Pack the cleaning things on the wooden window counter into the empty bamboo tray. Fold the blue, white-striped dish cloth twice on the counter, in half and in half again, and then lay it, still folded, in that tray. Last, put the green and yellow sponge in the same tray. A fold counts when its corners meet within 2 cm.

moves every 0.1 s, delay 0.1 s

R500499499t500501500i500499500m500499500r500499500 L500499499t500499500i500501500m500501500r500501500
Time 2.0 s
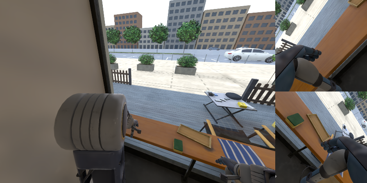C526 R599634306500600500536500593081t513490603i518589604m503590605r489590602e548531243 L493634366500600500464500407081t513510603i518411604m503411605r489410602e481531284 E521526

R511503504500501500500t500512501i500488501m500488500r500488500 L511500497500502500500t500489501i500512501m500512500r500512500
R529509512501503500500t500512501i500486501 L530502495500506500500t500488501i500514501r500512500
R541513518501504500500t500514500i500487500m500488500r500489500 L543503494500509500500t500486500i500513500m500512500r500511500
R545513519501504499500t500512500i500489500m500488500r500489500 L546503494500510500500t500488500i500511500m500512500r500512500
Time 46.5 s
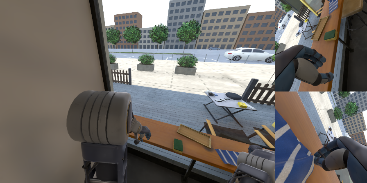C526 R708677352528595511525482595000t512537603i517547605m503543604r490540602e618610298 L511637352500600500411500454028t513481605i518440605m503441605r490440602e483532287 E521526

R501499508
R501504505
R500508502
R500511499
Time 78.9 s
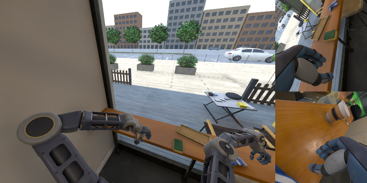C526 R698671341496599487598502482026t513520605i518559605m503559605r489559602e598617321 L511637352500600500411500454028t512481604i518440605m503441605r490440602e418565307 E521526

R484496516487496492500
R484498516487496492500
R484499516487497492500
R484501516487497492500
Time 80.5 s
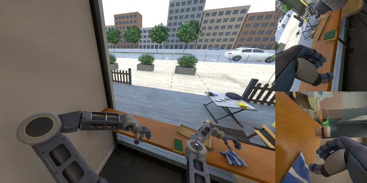C526 R680673360531574441594466507026t513520605i518559605m503559605r489559602e581636330 L511637352500600500411500454028t512481604i518440605m503441605r490440602e418565307 E521526

E454518
E420532
E390543
E373550
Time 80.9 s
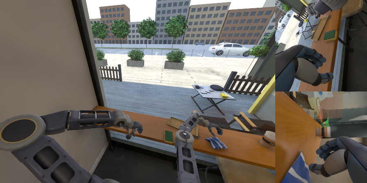C528 R667672378537574444593466516026t513520605i518559605m503559605r489559602e571635337 L500636352500600500416500445028t512481604i518440605m503441605r490440602e412564298 E509531

E371551
E385546
E414534
hold
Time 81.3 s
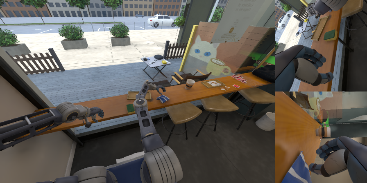C541 R571668444560574470572466561026t513520605i518559605m503559605r489559602e509630360 L440632337500600500455500411028t512481604i518440605m503441605r490440602e391560246 E481542

hold
hold
hold
hold
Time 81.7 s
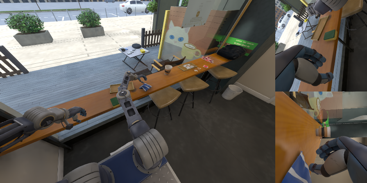C546 R524667453565574484557466575026t513520605i518559605m503559605r489559602e481630358 L419631320500600500476500403028t512481604i518440605m503441605r490440602e391559221 E472546

hold
hold
R499497493502500507500
R498495486504500514500e467489485
R497495482505500517500e466485484
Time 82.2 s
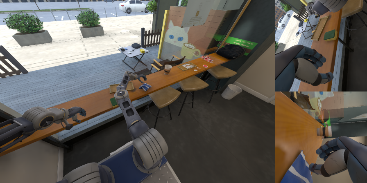C546 R522666451558581487559470574026t513520605i518559605m503559605r489559602e473627355 L419631320500600500477500403028t512481604i518440605m503441605r490440602e391559220 E472546

R498496483505500517500
R497496483505500517500
R497496483504501517500
R497496483504501517500
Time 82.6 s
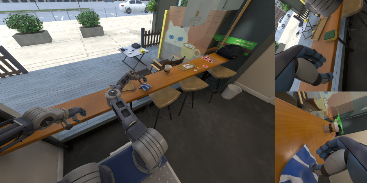C546 R520666444535593493566480572026t513520605i518559605m503559605r489559602e463617349 L419631320500600500477500403028t512481604i518440605m503441605r490440602e391559220 E472546

R498496483505500517500
R498497483505500517500
R498499485504500517500
R498505487503500514500
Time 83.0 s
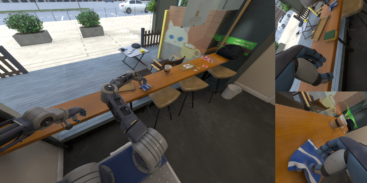C546 R518665437511599500570493571026t513520605i518559605m503559605r489559602e461601346 L419631320500600500477500403028t512481604i518440605m503441605r490440602e391559220 E472546

R499513488502500509500
R498520491501500505500
R497522494
R497520496e496514500
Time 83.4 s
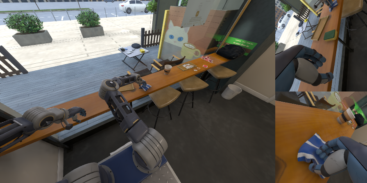C546 R516673434502600502570498571026t513520605i518559605m503559605r489559602e462597346 L419631320500600500477500403028t512481604i518440605m503441605r490440602e391559220 E472546

R498515497
R500508498
hold
hold
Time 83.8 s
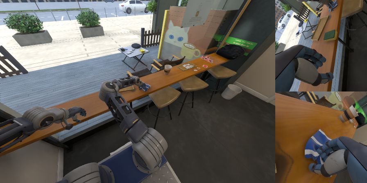C546 R516677433502600502570497571026t513520605i518559605m503559605r489559602e461600346 L419631320500600500477500403028t512481604i518440605m503441605r490440602e391559220 E472546

R501494498
R502488497
R506489495
R509495494
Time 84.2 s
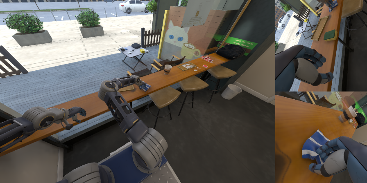C546 R517673432502600502570498571026t513520605i518559605m503559605r489559602e462597346 L419631320500600500477500403028t512481604i518440605m503441605r490440602e391559220 E472546

R507503495
R503508498
R501509499
R501506499
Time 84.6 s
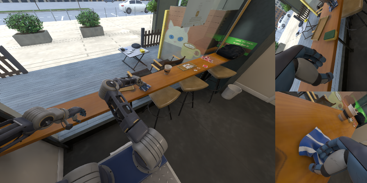C546 R518676431502600502570498571026t513520605i518559605m503559605r489559602e463597346 L419631320500600500477500403028t512481604i518440605m503441605r490440602e391559220 E472546

R501503499
R500502499
R500502499
hold
Rt500506500i500495500m500495500r500494500
hold
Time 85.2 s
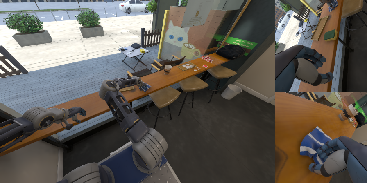C546 R518677431502600502570497571025t513520605i517558605m503558605r489559603e463598347 L419631320500600500477500403028t512481604i518440605m503441605r490440602e391559220 E472546

Rt500506500i500495500m500495500r500494500
Rt500505500i500495500m500495500r500494500
Rt500504500i500495500m500495500r500494500
Rt500504500i500494500m500495500r500494499
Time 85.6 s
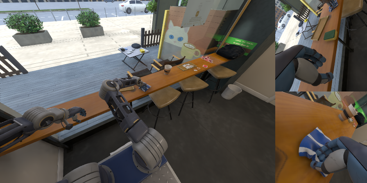C546 R518677432502600502570497571012t513528605i517554606m503552605r489550603e463598347 L419631320500600500477500403028t512481604i518440605m503441605r490440602e391559220 E472546

R500502498t500505500i500494500m500495500r500494499
Rt500505500i500493500m500495500r500494500
R500502498t500505500i500493500m500495500r500495500
Rt500506500i500492499m500494500r500495500
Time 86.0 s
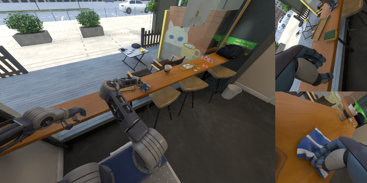C546 R519676432502600502570497571002t513532605i518548606m503546606r489543602e463597347 L419631320500600500477500403028t512481604i518440605m503441605r490440602e391559220 E472546

Rt500506500i500491498m500494500r500496500
R500502499t500508499i500494498m500493499
Rt500509497i499493498m500497498
R500502498t500515495i499490496m501495497
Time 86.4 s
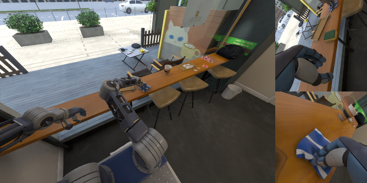C546 R518676432502600502570497571000t513533606i518544606m503542607r489539602e463597347 L419631320500600500477500403028t512481604i518440605m503441605r490440602e391559220 E472546

Rt501517494i499489496m501494497
hold
hold
hold
hold
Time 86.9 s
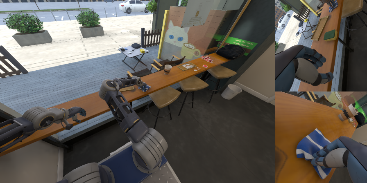C546 R518676431502600502570497571000t513533606i519543606m503542606r489538602e463597347 L419631320500600500477500403028t512481604i518440605m503441605r490440602e391559220 E472546

hold
R500492499
R501482500
R501471500
R501465500500501500500
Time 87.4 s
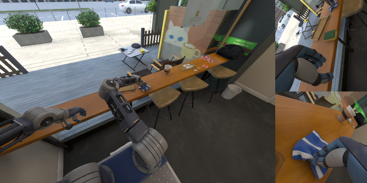C546 R518670432502600502570498571000t513534606i519543606m503540606r489538602e463593345 L419631320500600500477500403028t512481604i518440605m503441605r490440602e391559220 E472546

R501461500498503502500
R501461499496504504500
R501461499495505506500e507486500
R500462498494506506500
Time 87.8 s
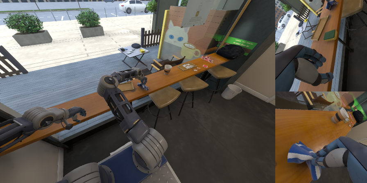C546 R518655431498600498573503568000t513534606i519543606m503540606r489538602e464588344 L419631320500600500477500403028t512481604i518440605m503441605r490440602e391559220 E472546

R500466498495506506500
R501473498496505505500
R502484499
R501494499499501501500
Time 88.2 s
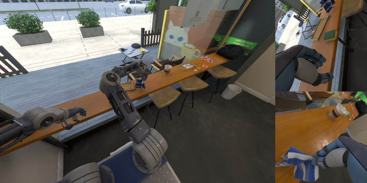C546 R518642431490599492578513562000t513534606i519543606m503540606r489538602e467582345 L419631320500600500477500403028t512481604i518440605m503441605r490440602e391559220 E472546

hold
R500499499
hold
hold
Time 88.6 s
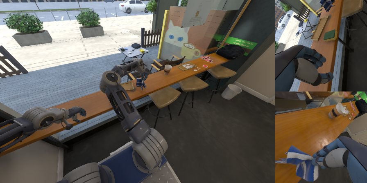C546 R518642431489599491578514561000t513534606i519543606m503540606r489538602e468582345 L419631320500600500477500403028t512481604i518440605m503441605r490440602e391559220 E472546

R500500500
R499500500
hold
hold
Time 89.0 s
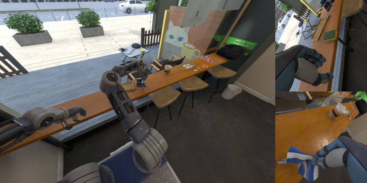C546 R518642431489599491578514561000t513534606i519543606m503540606r489538602e468582345 L419631320500600500477500403028t512481604i518440605m503441605r490440602e391559220 E472546

hold
hold
hold
hold
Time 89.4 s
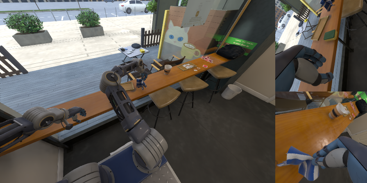C546 R518642431489599491578514561000t513534606i519543606m503540606r489538602e468582345 L419631320500600500477500403028t512481604i518440605m503441605r490440602e391559220 E472546

hold
hold
hold
hold
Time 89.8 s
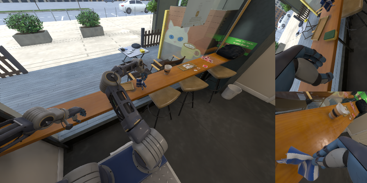C546 R518642431489599491578514561000t513534606i519543606m503540606r489538602e468582345 L419631320500600500477500403028t512481604i518440605m503441605r490440602e391559220 E472546

hold
hold
hold
R502501499
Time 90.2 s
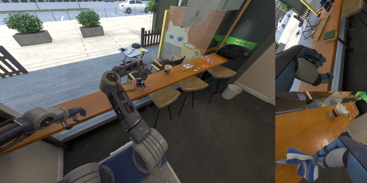C546 R518642431489599491578514561000t513534606i519543606m503540606r489538602e468582345 L419631320500600500477500403028t512481604i518440605m503441605r490440602e391559220 E472546

R506511503499500502500
R511522508497500504500
R517524512497500504500
R521520515497500504500
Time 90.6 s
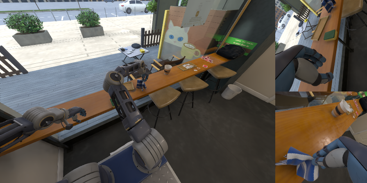C546 R522650434485598488577519561000t513534606i519543606m503540606r489538602e474585350 L419631320500600500477500403028t512481604i518440605m503441605r490440602e391559220 E472546

R523517516498500504500e528517521
R523516516498500503500
R522516516
R522517517
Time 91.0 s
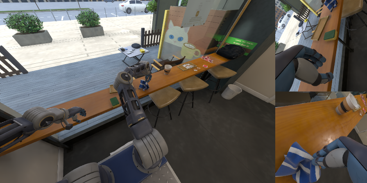C546 R531657441481597485576524560000t513534606i519543606m503540606r489538602e486593359 L419631320500600500477500403028t512481604i518440605m503441605r490440602e391559220 E472546

R522518516
R522518515
R521518515
R521519516
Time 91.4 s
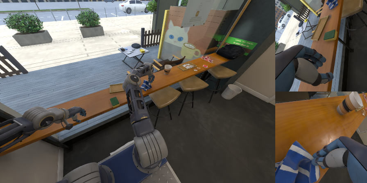C546 R540665449481597485576524560000t513534606i519543606m503540606r489538602e498601364 L419631320500600500477500403028t512481604i518440605m503441605r490440602e391559220 E472546

R520519515501500500500
R519518513502500499500
R515515511502500498500
R512511509
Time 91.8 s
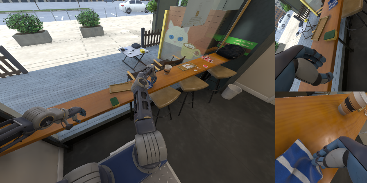C546 R548673455483598486577522560000t513534606i519543606m503540606r489538602e512611367 L419631320500600500477500403028t512481604i518440605m503441605r490440602e391559220 E472546

R507506504501500499500
R503501500
hold
hold
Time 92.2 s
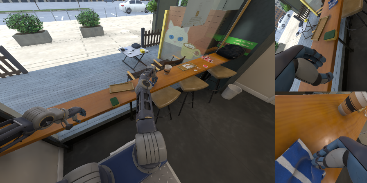C546 R550675456484598487577521560000t513534606i519543606m503540606r489538602e515613367 L419631320500600500477500403028t512481604i518440605m503441605r490440602e391559220 E472546

hold
hold
hold
R501498500
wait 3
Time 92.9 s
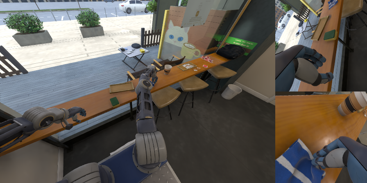C546 R550675456484598487577521560000t513534606i519543606m503540606r489538602e516613367 L419631320500600500477500403028t512481604i518440605m503441605r490440602e391559220 E472546

R498488498505500495500
R497477496509500490500
R495468496510500487500e448482490
R498467496511500486500 L500499499
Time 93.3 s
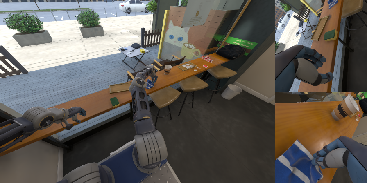C546 R549667456496600497579505562000t513534606i519543606m503540606r489538602e500607365 L419631320500600500477500403028t512481604i518440605m503441605r490440602e391559220 E472546

R497468499511500485500
R499469500511500485500
R500469502511500486500 L501499499
R501467502511500486500
